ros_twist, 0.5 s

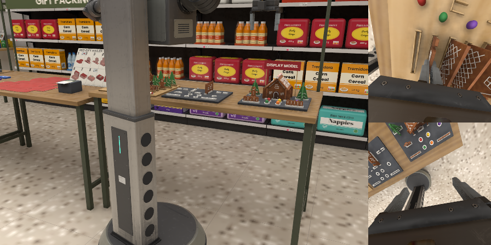R 423 -341 1248, 0 0 -100, 0 -100 0, 110. L 351 540 913, 0 0 -100, 97 26 0, 5. Base. Camera -990 -1055 1285, 73 61 -31, 65 -76 0

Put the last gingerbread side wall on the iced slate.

right_twist: {linear: {x: 0.000, y: 0.000, z: 0.000}, angular: {x: 0.00, y: 0.00, z: 0.00}}
right_gripper: {position: 0.110}
left_twist: {linear: {x: 0.010, y: -0.028, z: 0.165}, angular: {x: 0.00, y: -0.01, z: -0.36}}
left_gripper: {position: 0.000}
cmd_vel: {linear: {x: 0.000, y: 0.000}, angular: {z: 0.000}}
